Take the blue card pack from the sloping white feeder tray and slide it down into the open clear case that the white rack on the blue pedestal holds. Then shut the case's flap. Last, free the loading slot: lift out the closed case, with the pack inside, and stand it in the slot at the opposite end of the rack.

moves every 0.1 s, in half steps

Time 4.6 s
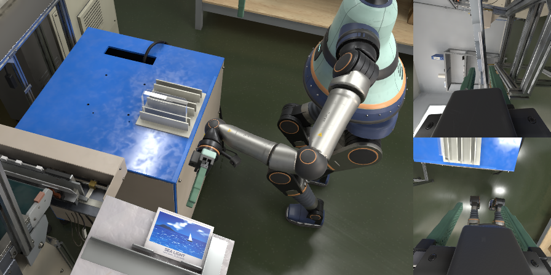C554 R537693516500600500527500596080e578663566 L502742373472509404481597514028e578720394

L494510478494498503500
L494506478
L494502478
L496502476e502488496
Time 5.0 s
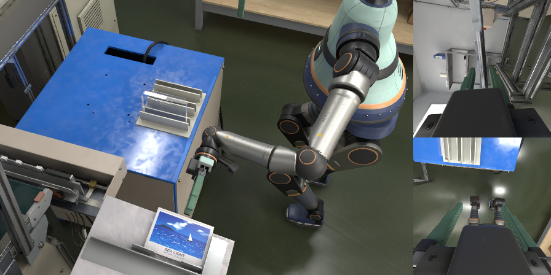C554 R537693516500600500527500596080e578663566 L501743369473507404481597512028e578720395

L496502476
L494502476
L494502478
L495502484
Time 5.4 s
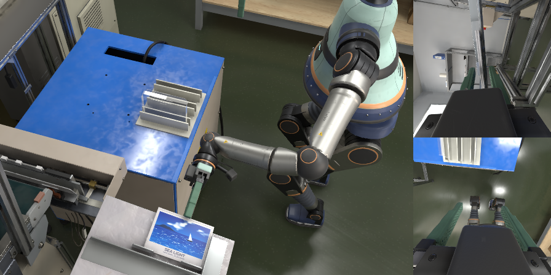C554 R537693516500600500527500596080e578663566 L500744364473507404481597512028e578719394

L497500490
L498500496
hold
hold
hold
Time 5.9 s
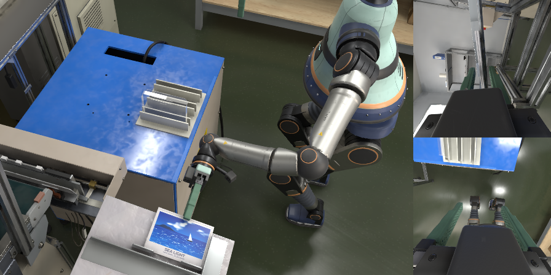C554 R537693516500600500527500596080e578663566 L499744363473507404481597512028e578719394

L500498500500500500472
L498496500
hold
hold
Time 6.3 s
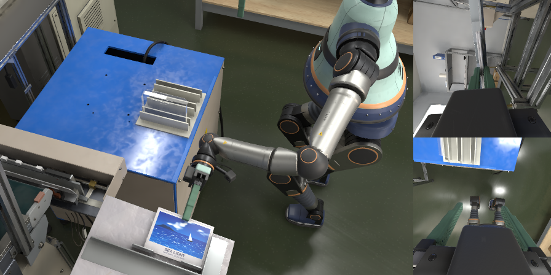C554 R537693516500600500527500596080e578663566 L499743363473507404481597513007e578718394

hold
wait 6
L502494500
L504488502
L505482506
